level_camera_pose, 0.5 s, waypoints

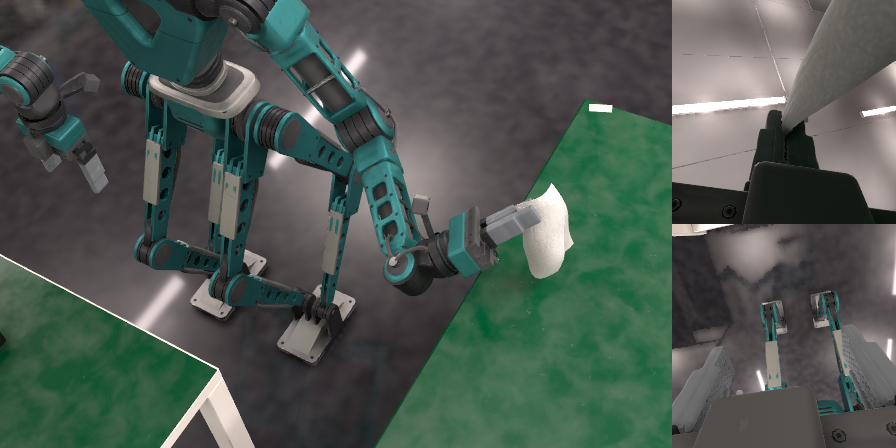R -560 1074 983, 0 100 0, -85 0 53, 94. L 149 1057 816, 86 -50 8, 9 30 95, 6. Camera 1980, -10 79 61, 99 12 0
R360768496500600500415500553094 L537764454586450508509530595006

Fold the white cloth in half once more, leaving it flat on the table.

L537765461585448509508530595000
